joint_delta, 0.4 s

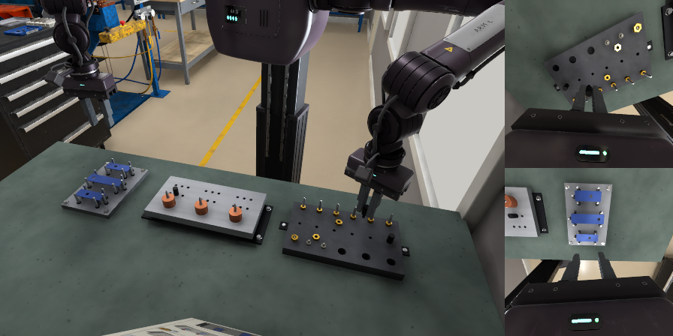R joints 119 62 -128 120 -73 6 124, 403 -282 183, 0 0 -100, 34 -94 0, 34. L joints 94 93 -114 124 -73 -12 103, 306 381 106, 0 0 -100, -29 -96 0, 12. Torso joints 832. Base. Camera 824 395 571, -69 -38 -61, -49 87 0

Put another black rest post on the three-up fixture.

R493499497498508493499500 L469389514533508483639488 T506 B500500500
